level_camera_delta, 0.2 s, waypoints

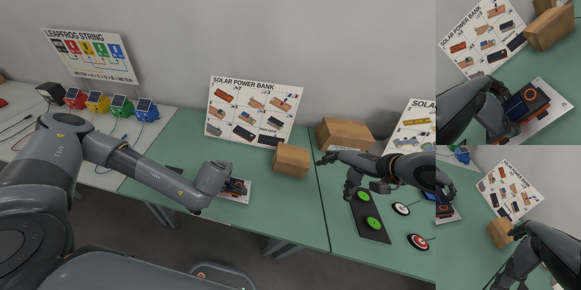R 346 409 241, 0 100 0, -13 0 99, 96, tips 17 -13 122, 29 106 123, 6 107 125, -18 107 121. L 26 547 308, -1 100 0, -26 0 -97, 53, tips 17 -11 123, 27 -80 124, 6 -80 124, -14 -43 56. Base. Camera 592, 0 74 68, 100 0 0

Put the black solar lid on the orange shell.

R500500500t500500500 L500501500500500500485t501483498i499508499m500508499r500500500 B500500500
